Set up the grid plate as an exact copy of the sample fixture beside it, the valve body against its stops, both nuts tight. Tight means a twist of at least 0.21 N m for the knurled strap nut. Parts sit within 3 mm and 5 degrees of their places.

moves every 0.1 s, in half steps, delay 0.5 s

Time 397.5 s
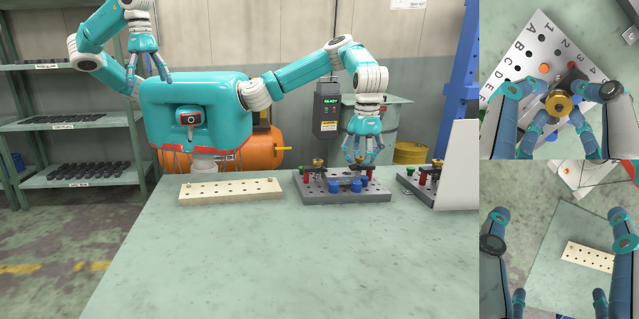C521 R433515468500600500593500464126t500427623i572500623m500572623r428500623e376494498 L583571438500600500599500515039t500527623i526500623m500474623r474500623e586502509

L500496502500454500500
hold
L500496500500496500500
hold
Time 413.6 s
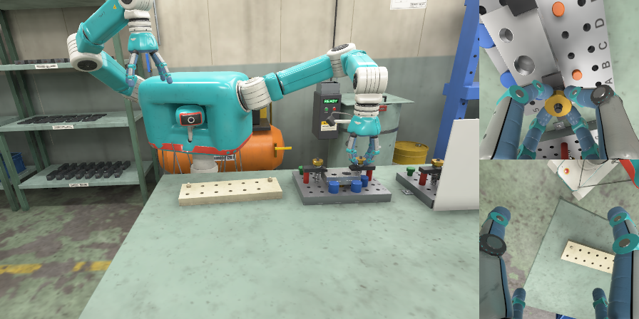C521 R433515468500600500593500464126t500427623i572500623m500572623r428500623e376494498 L583572439500600500458500591022t500517622i518500623m500481622r482500622e589509510

L500494500500514500500
L502494500500518500500
L502494500498522500500
L502494500498524500500
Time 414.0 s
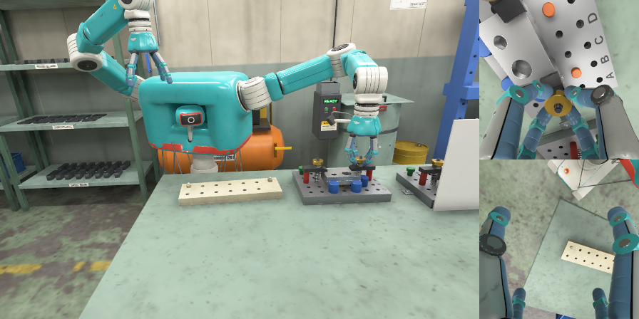C521 R433515468500600500593500464126t500427623i572500623m500572623r428500623e376494498 L583572439500600500466500594022t500517622i518500623m500481622r482500622e589509510

L502494498500524500500
L502494498500522500500
L500494500500518500500
hold
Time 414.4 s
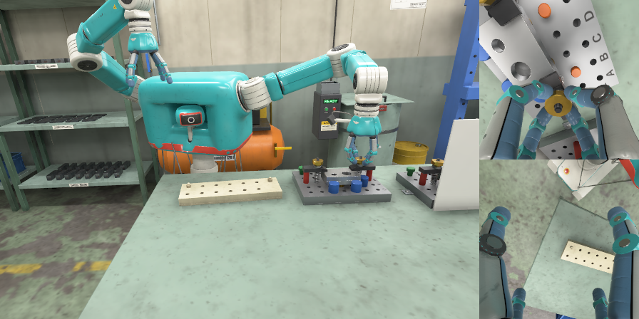C521 R433515468500600500593500464126t500427623i572500623m500572623r428500623e376494498 L583572439500600500474500597022t500517622i518500623m500481622r482500622e589509510

hold
hold
Lt500486492i478500488m500521488r521500488
Lt500501500i499500500m500501500r501500500
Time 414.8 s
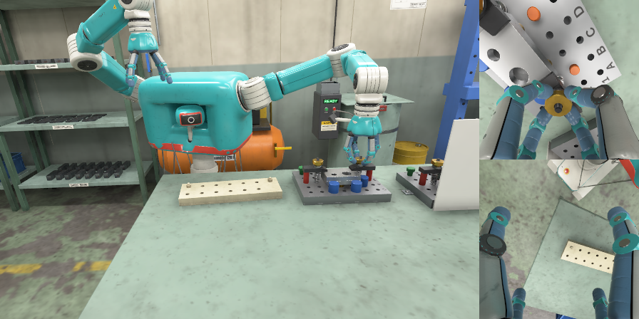C521 R433515468500600500593500464126t500427623i572500623m500572623r428500623e376494498 L583572439500600500489500599022t500517622i518500623m500481622r482500622e589509510

Lt500501500i501500500m500499500r499500500
L500494500t500502500i502500500m500498500r498500500
Lt500502499i503500499m500497499r497500499
Lt500507500i507500500m500493500r493500500
Lt500508500i506500500r493500500
Lt500506500m500496501
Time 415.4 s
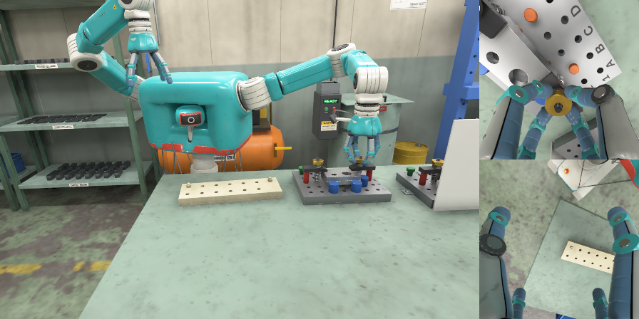C521 R433515468500600500593500464126t500427623i572500623m500572623r428500623e376494498 L583572438500600500490500599025t500519623i520500623m500480623r481500623e589509510

Lt500502500
Lm500499500r499500500
hold
hold
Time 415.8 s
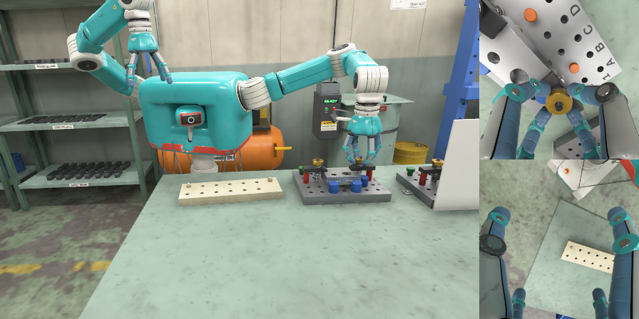C521 R433515468500600500593500464126t500427623i572500623m500572623r428500623e376494498 L583571438500600500491500600035t500524623i524500623m500475622r476500623e589509510

L500486502t500509500i509500500m500491500r491500500
L500474502t500517500i517500500m500483500r483500500
L500460500t500524500i524500500m500476500r476500500
L500450502t500526500i527500500m500473500r473500500
L496444510t500527500i529500500m500471500r471500500e504504510
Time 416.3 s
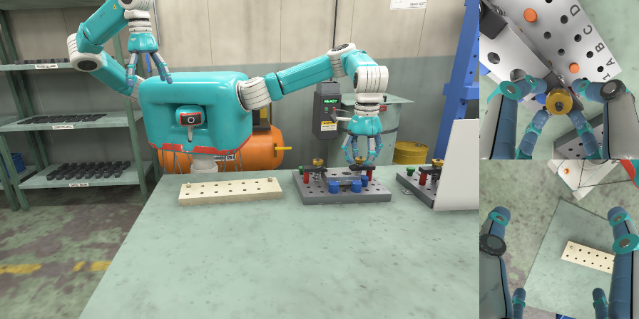C521 R433515468500600500593500464126t500427623i572500623m500572623r428500623e376494498 L583571438500600500491500600042t500528623i527500623m500472623r472500623e589509510

L488444524t500519500i523500499m500477499r477500499e504506520
L472456550m500486499r486500499
L460470572500502500500t500505499
L452474580
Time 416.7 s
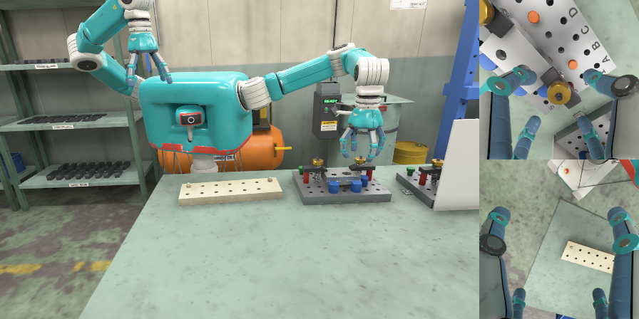C521 R433515468500600500593500464126t500427623i572500623m500572623r428500623e376494498 L583564438500600500491500600087t500551624i549500624m500450624r450500624e589508511

L452476578t500502500i501500500
L452478576e496510556
L454480572e498516550
L462482560e504534532
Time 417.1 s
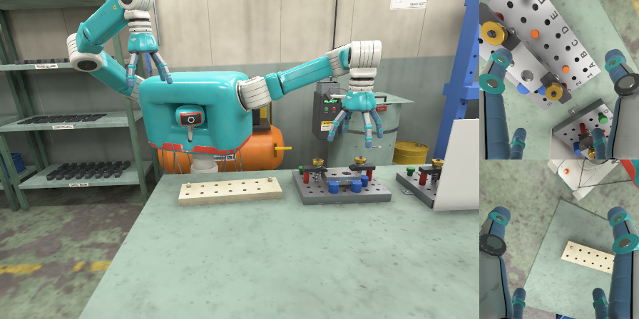C521 R433515468500600500593500464126t500427623i572500623m500572623r428500623e376493498 L577555448500600499492501600126t500571623i572500623m500428623r428500623e589509519

L472484546502502502500e514566504
L480488534e518582482
L486490524e514572474
L490492516e508546478
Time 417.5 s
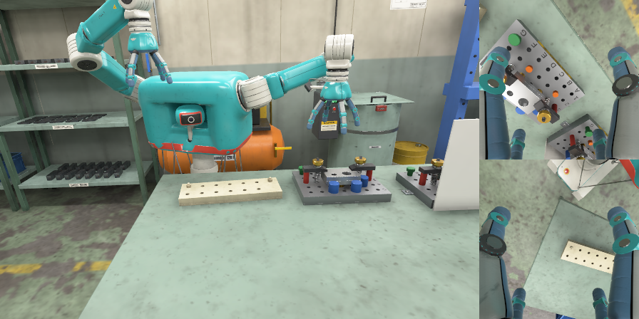C521 R433515468500600500593500464126t500427623i572500623m500572623r428500623e376493498 L567551465500600499492501600126t500573623i573500623m500427623r427500623e589511532

hold
hold
hold
hold
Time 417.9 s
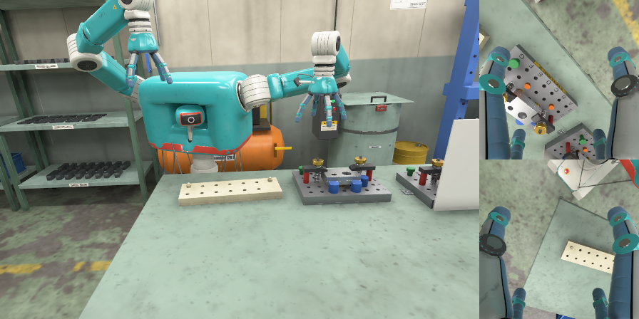C521 R433515468500600500593500464126t500427623i572500623m500572623r428500623e376494498 L561548473500600499493501600126t500573623i573500623m500427623r427500623e591526531

hold
hold
hold
hold
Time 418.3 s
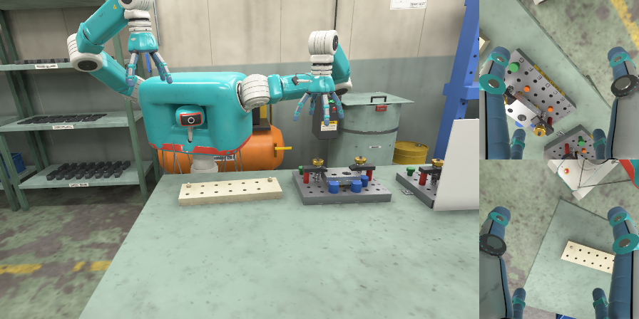C521 R433514468500600500593500464126t500427623i572500623m500572623r428500623e377494498 L561548473500600500493500600126t500573623i573500623m500427623r427500623e592528529

hold
hold
hold
hold
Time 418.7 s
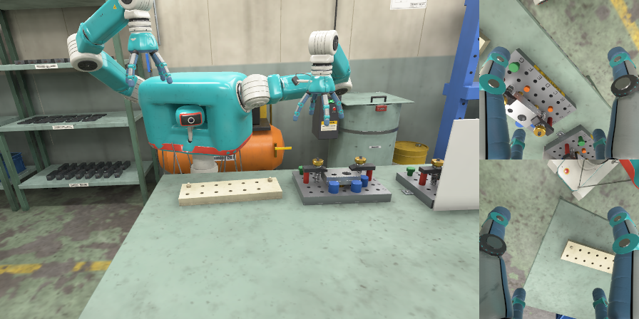C521 R433515468500600500593500464126t500427623i572500623m500572623r428500623e377494498 L561548473500600500493500600126t500573623i573500623m500427623r427500623e592528529

hold
hold
hold
hold
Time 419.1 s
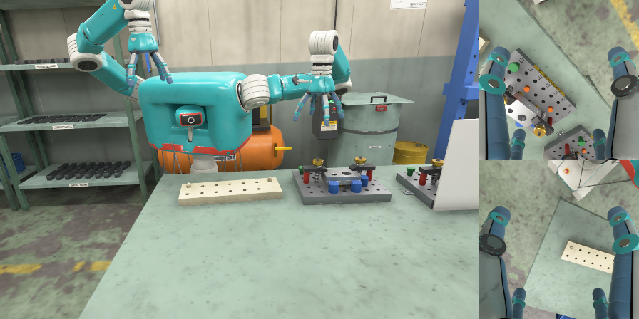C521 R433515468500600500593500464126t500427623i572500623m500572623r428500623e377494498 L561548473500600500493500600126t500573623i573500623m500427623r427500623e592528529

done
